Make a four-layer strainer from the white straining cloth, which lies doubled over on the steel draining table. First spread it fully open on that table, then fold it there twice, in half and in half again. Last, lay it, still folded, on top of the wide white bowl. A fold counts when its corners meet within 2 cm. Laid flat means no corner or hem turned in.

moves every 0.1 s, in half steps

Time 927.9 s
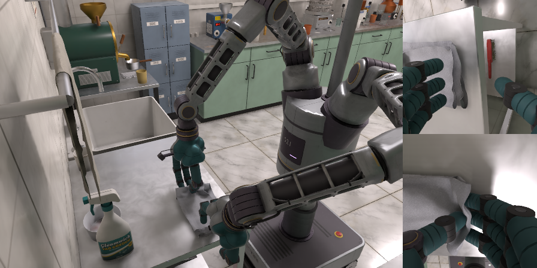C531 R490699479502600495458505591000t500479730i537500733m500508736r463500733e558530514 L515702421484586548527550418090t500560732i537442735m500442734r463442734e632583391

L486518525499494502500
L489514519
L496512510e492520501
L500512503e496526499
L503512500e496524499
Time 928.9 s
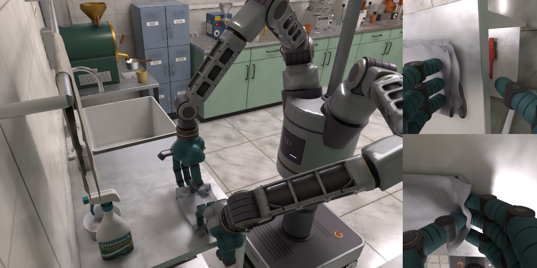C531 R490699479502600495458505591000t500479730i537500733m500508736r463500733e558530514 L513709424482586548529551419091t500560732i537441735m500441734r463441734e630588391

hold
Lm500502501
R503496500 Li500503500r500502501
R508496488 Lm500503501
R513494476 Lm500503500r500503500
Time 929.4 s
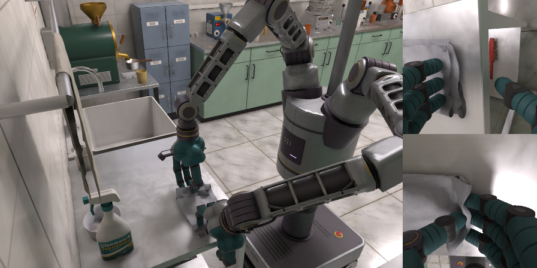C531 R490699478503600495458506591000t500479730i537500733m500508736r463500733e558530513 L513709424482586548530551420091t500560732i537441735m500441735r463441735e630588391

R515494471 Li500504500m500504500
R514496475 Lr500503500
R511496481 Lr500503500
R509496484
R509496487 Lr500504500
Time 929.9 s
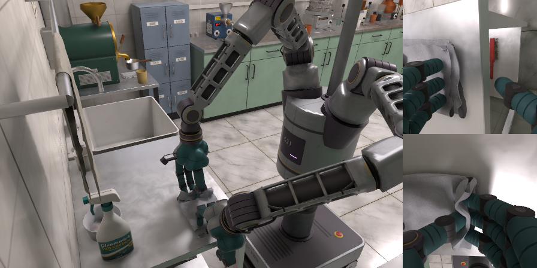C531 R493699471502600496458505591000t500479730i537500733m500508736r463500733e562532510 L513709424482586548529552420091t500560732i537442735m500441735r463441735e630588391

R508500491 Li500504499m500504499
R505506494 Lr500504499
R503510497 Lm500504499
R501514498
R501514498 L503504503i500503500
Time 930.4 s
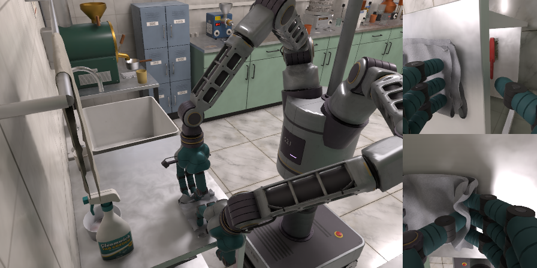C531 R494700469502600495458505591000t500479730i537500733m500507735r463500733e562533509 L513709424482586548529552420089t500560732i537443734m500443734r463443734e630588391

R502514501
Lm500503500r500502500
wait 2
Li500502501
hold
L506504500496498499500m500502501
L507504498496496499500r500501501
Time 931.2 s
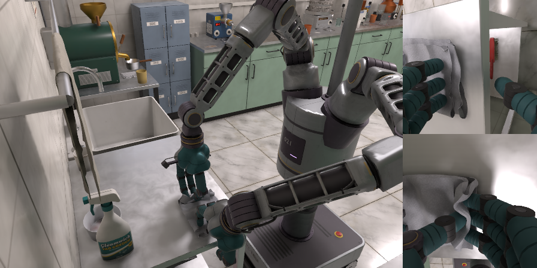C531 R494700468502600495458505591000t500479730i537500733m500507735r463500733e562534508 L513709424482586548530552420090t500560732i537442735m500442734r463443734e631588391

R503512503 L508504497496494499500
L508504497496494499500m500503500
L508504497496494499500
L510504495497494497500
L510504495497494497500i500504499m500504499
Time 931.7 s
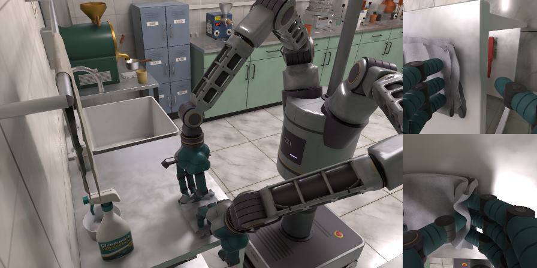C531 R494700468502600495458505591000t500479730i537500733m500507735r463500733e562534508 L514709423479586547535551421091t500560732i537441735m500441735r463441735e633586391

L508504497496494499500r500503499
L508504497496492499500m500504499
L508504497r500504499
L510504495497494497500
L508504497497494497500
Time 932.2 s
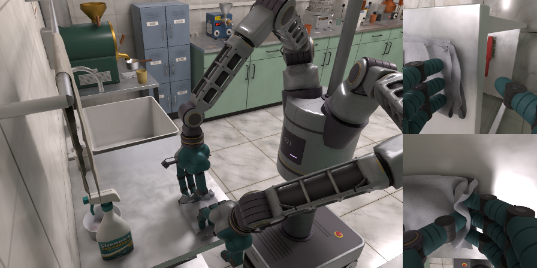C531 R494700468502600495458505591000t500479730i537500733m500507735r463500733e562534508 L516709422477586546539551424090t500560732i537442734m500442734r463442734e636585390

hold
L504504498496498499500
Lm500504500
hold
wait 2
L503504497
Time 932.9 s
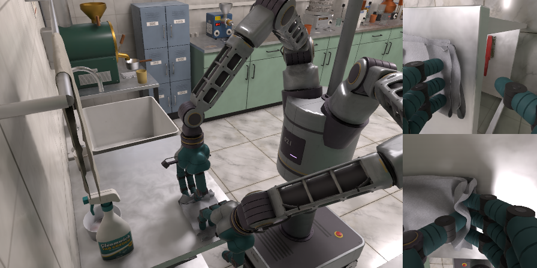C531 R494700468502600495458505591000t500479730i537500733m500507735r463500733e562534508 L516709422476586545540551424090t500560732i537442734m500442734r463442734e637584390

L504504495
L505504494
L505504494r500504500
L505504494
L507504492
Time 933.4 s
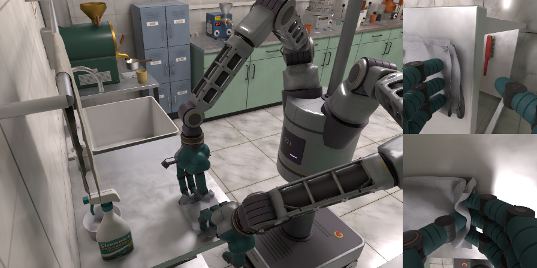C531 R494700468502600495458505591000t500479730i537500733m500507735r463500733e562534508 L517709421476586545540551424090t500560732i537442734m500442735r463442735e638584390

L505504491i500504500m500505500
L505502491
L507502492
R502512504 L507502492
L507504492
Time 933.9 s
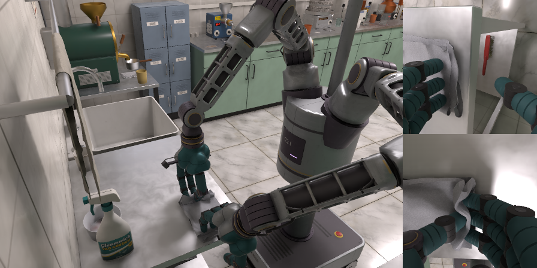C531 R495700468502600495458505591000t500479730i537500733m500507735r463500733e562534508 L518709419476586545540551424090t500560732i537442735m500441735r463442735e639584390

L505504494r500505500
Lm500506500
hold
Li500505500r500505499
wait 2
Lm500506499
hold
R500512506496500499500 Li500505500m500507499
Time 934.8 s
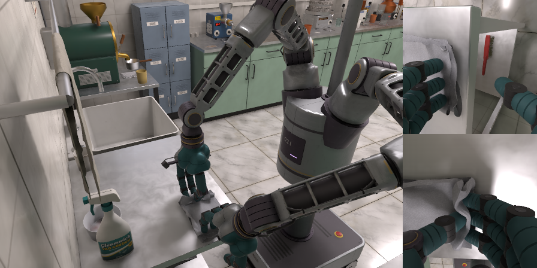C531 R495700468502600495458506591000t500479730i537500733m500507735r463500733e562534508 L518709418476586545540551424090t500560732i537442735m500442735r463443734e639584390

R501512508488500495500 L505504497
R499512510482500490500 Lm500506499
R499512510478500489500
R499512510479500490500 L501504498
R501510508484500491500 Li500505499r500503500
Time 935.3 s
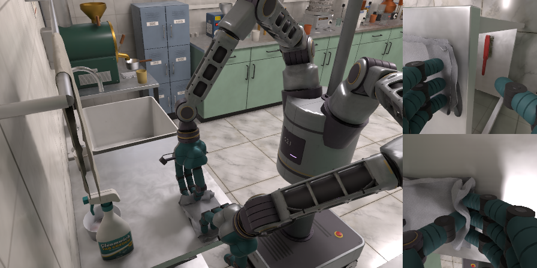C531 R494700469508598480459522588000t500479730i537500733m500507735r463500733e550530521 L518709418476586545540551424089t500560732i537442735m500443734r463443734e639584390

R502510507488500492500 L504504498
R502510504491500495500 Lm500504500
L504504498
R502510504497500497500
L505504497497498497500r500502501
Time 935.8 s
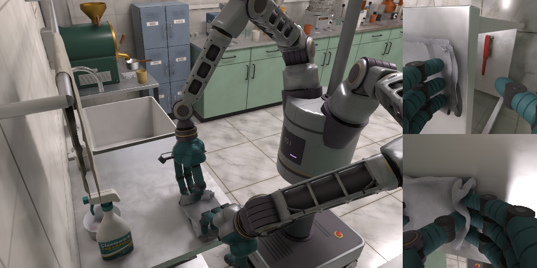C531 R494701469511596475459528587000t500478730i537500733m500506735r463500733e544529527 L518709418476586545540551424089t500560732i537443734m500443734r463443734e639584390

L507504498497496497500
L508504497496494499500m500504500r500502500
L508504497496494499500i500503500
L510504495497494497500m500504500
L510504495498494499500m500504500
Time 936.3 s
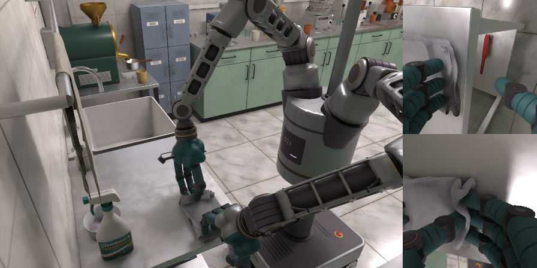C531 R494701469512596475459528587000t500478730i537500733m500506735r463500733e543529527 L519709417474586544544551426090t500560732i537442735m500442735r463442735e641583389

L511504494498492499500
L511504494497492497500
L511502494496492499500r500504499
L511502494496490499500
L511502494497492497500m500505499
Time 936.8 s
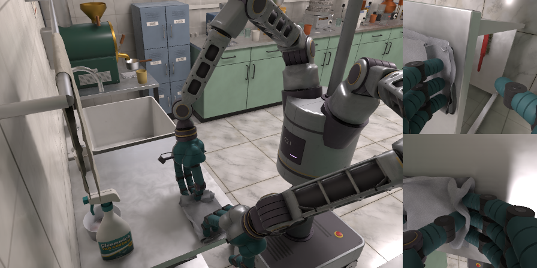C531 R494701469512596474459528587000t500478730i537500733m500506735r463500733e543529527 L521709416470586542550551430090t500560732i537442735m500442735r463443734e645581389

L508504497497496497500
hold
hold
hold
L501504496497502497500r500503500
L501504493497506497500
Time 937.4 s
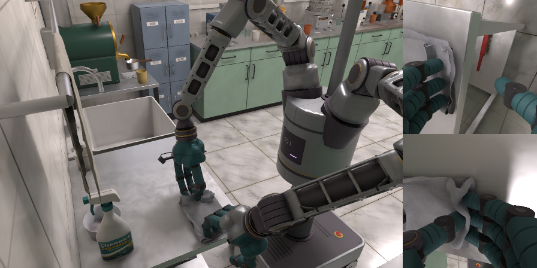C531 R494701469512596474459528587000t500478730i537500733m500506735r463500733e543529528 L521709416470586542550551430090t500560732i537442735m500442734r463442734e645580389

L501504493497508497500
L501504493497508497500
L500504494497508497500r500503500
L500504494496506499500
L501504496496504499500m500504500
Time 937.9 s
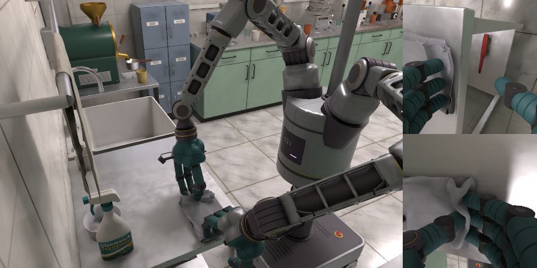C531 R494701469512596474459528587000t500478730i537500733m500506735r463500733e543529528 L520709415473586544545552427090t500560732i537442735m500442734r463442734e643583389

hold
Li500505499
hold
Rt500507498i500501500m500494498
R502508507t500502499i500508501m500502499r500508501
R499508510t500493501i500523502m500516500r500522502
R498506511t500487502i500531502m500521500r500531502
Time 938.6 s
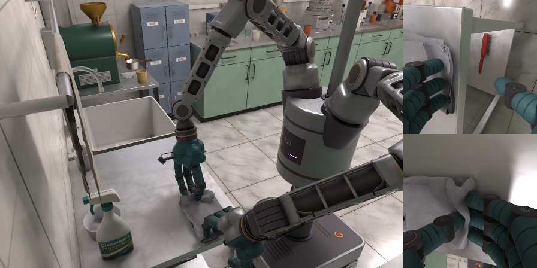C531 R494701469512596475459528587006t500475731i537510732m500510732r463511733e543529528 L520709414473586544544552426090t500560732i537442734m500442735r463442734e643583389

R498504511t500486502i500529503m500520501
R498502511t500491501i500524502m500526502r500523502 Li500505500
R498504514i500520503m500519502r500520503
R497504516i500518503m500518502r500519503
R497506516i500515503m500514503r500515503
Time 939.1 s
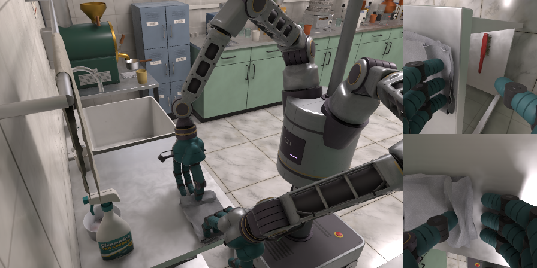C531 R494700470512596475459528587041t500464732i537533733m500534733r463533733e543528528 L520709414473586544544551426090t500560732i537442734m500442735r463442735e643583389

R497508513i500513503r500511503
R497508513m500509503r500509503 L503504500
R497508513i500509503m500508503 Lr500502500
R497508513i500508504m500507503
R498508514i500507504m500506503r500506503 Li500504500
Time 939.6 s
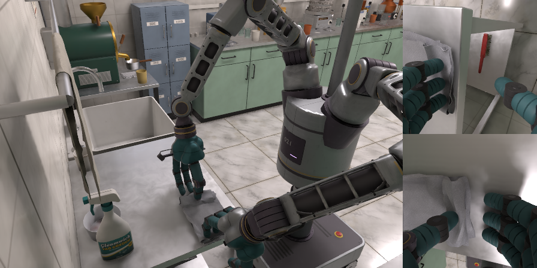C531 R493699472511596475459527587044t500464732i537536734m500536734r463536734e543528529 L520709414473586544544552426090t500560732i537442734m500442735r463442735e643583389

R497508516i500506503m500505503 Lm500504499
Ri500506503m500504503r500504503
R497508513i500505502m500504502r500504502
Rm500504502r500504502
R499506510i500505502m500504502 Lm500503500
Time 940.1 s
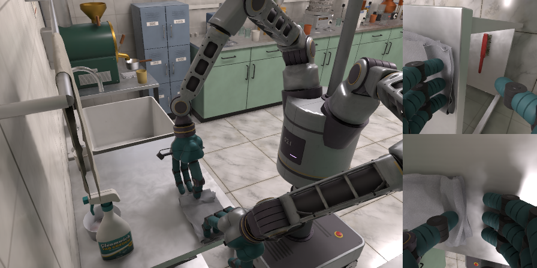C531 R492699473511596475459527587042t500464732i537535735m500535735r463534735e542527530 L521709414473586544544552426089t500560732i537442734m500443734r463442735e643583389

R501494508i500505502m500504502
R501480508i500504502m500503501r500504501
R500468503r500501500
R500460500i500496499m500497499r500496499
R502460501i500494498m500496498r500495498 Lm500502501
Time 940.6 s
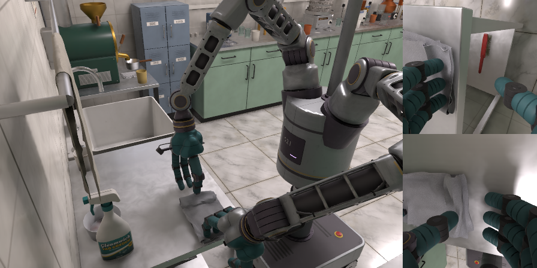C531 R492693473512596475459528587044t500464732i537537737m500536736r463536736e544524532 L520709414473586544544552426089t500560732i537442734m500443734r463442735e643583389

R502464504m500496498
R499476504
Ri500499499
R502500501r500499500
hold
